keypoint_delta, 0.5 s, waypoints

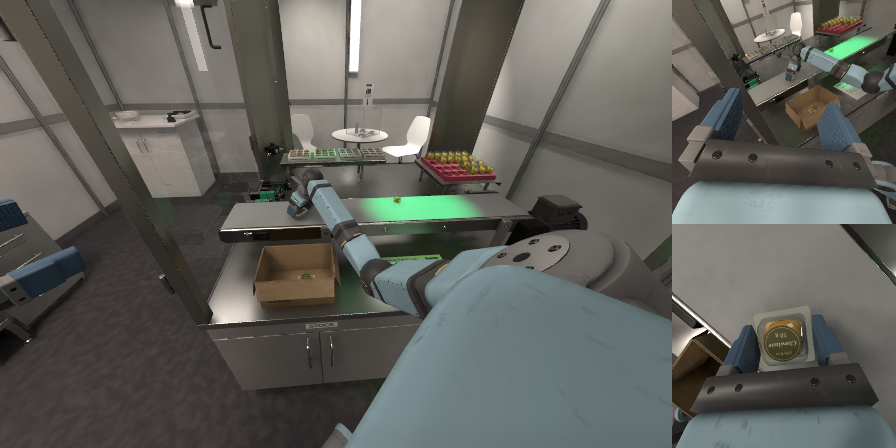R -155 465 778, -43 86 29, 56 0 83, 63. L -363 169 213, 39 7 92, 83 41 -38, 94. Camera 1318, 0 57 82, 100 0 0

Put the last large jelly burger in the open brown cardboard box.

R490458435516507465476505476 L500500500
